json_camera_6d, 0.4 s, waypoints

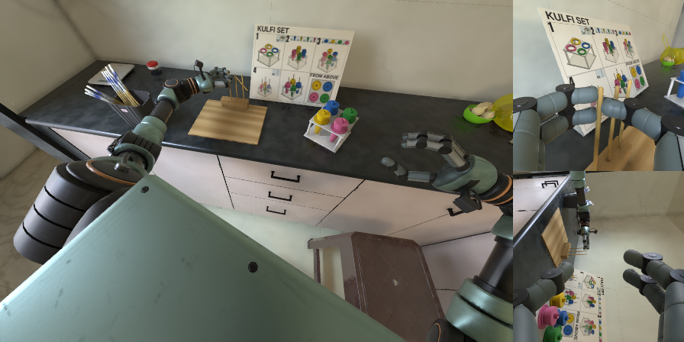R 312 -40 374, -85 -44 29, 0 -55 -84, 52, tips 0 -35 146, 12 34 147, -12 34 147. L -110 -404 723, 87 -41 26, 49 73 -48, 1, tips 0 10 129, 12 -7 131, -12 -8 131. Base. Head 32 57. Camera 544, 0 -54 -84
{"right": {"position": [0.312, -0.040, 0.374], "rotation": [-0.529, 0.712, -0.462, -0.002, -0.545, -0.838], "gripper": 0.052, "thumb": [0.000, -0.035, 0.146], "index": [0.012, 0.034, 0.147], "middle": [-0.012, 0.034, 0.147]}, "left": {"position": [-0.110, -0.404, 0.723], "rotation": [-0.004, -0.545, -0.838, 0.489, 0.730, -0.477], "gripper": 0.001, "thumb": [0.000, 0.010, 0.129], "index": [0.012, -0.007, 0.131], "middle": [-0.012, -0.008, 0.131]}, "base": [0.000, 0.000, 0.000], "head": [0.557, 0.995]}

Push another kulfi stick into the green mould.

{"right": {"position": [0.312, -0.040, 0.374], "rotation": [-0.530, 0.712, -0.462, -0.002, -0.545, -0.838], "gripper": 0.053, "thumb": [0.000, -0.036, 0.146], "index": [0.012, 0.035, 0.147], "middle": [-0.012, 0.035, 0.147]}, "left": {"position": [-0.110, -0.410, 0.715], "rotation": [-0.004, -0.544, -0.839, 0.489, 0.731, -0.476], "gripper": 0.000, "thumb": [0.000, 0.007, 0.128], "index": [0.012, -0.005, 0.130], "middle": [-0.012, -0.005, 0.130]}, "base": [0.000, 0.000, 0.000], "head": [0.556, 0.995]}
